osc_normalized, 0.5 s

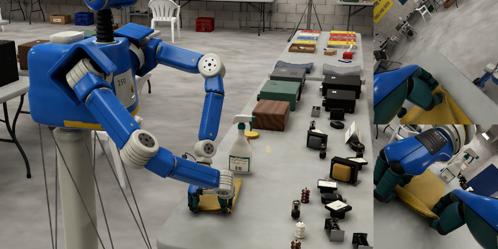R 537 -43 756, -1 15 -99, -3 99 15, 9, tips 17 40 120, 21 63 123, 4 64 123. L 422 -50 755, -1 12 -99, -3 99 12, 10, tips 16 -39 120, 21 -62 123, 4 -65 124. Base. Camera 909 -1642 1670, -29 90 -33, 95 31 0

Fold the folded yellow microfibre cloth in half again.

[-0.001, 0.051, -0.009, 0.000, 0.000, 0.000, 1.00, -0.001, 0.030, -0.002, -0.003, -0.028, -0.002, 0.000, -0.031, -0.001, -0.006, 0.046, -0.007, 0.000, 0.000, 0.000, 1.00, -0.001, -0.023, -0.005, 0.001, 0.029, -0.006, 0.000, 0.031, -0.004, 0.000, 0.000, 0.000]
